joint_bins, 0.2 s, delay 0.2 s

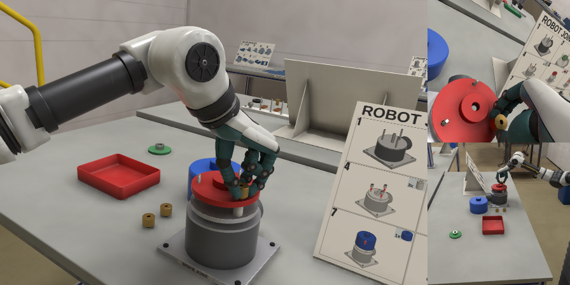R joints 35 57 71 45 -74 6, 499 -658 148, 1 0 -100, 92 -40 1, 10, tips 1 35 121, 23 57 123, 5 63 125, -10 44 56, -22 42 50. Torso joints 335. Base. Camera 80 -900 387, 77 54 -33, 60 -80 8

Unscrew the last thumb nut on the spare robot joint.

127 129 129 129 128 128 1 129 129 128 128 128 128 128 128 128 128 128 128 128 128 128 128 128 128 128
